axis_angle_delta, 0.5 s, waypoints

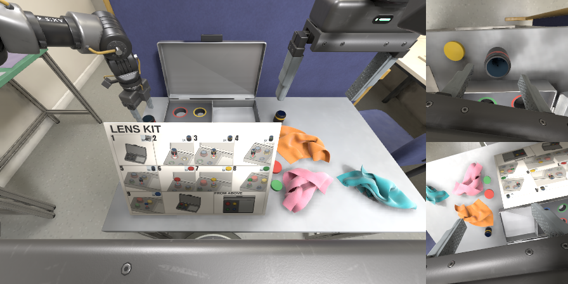R 346 -174 380, 0 0 -100, 0 100 0, 110. L 594 272 92, -1 0 -100, 97 -26 -1, 75. Base. Head 0 54. Camera 123 0 547, 58 0 -81, 0 -100 0

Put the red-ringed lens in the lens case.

right position: 0.0 0.0 0.0
left position: 0.0 0.0 -4.9; rotation: 0.02 -0.82 0.58 0.2; gripper: 7.5
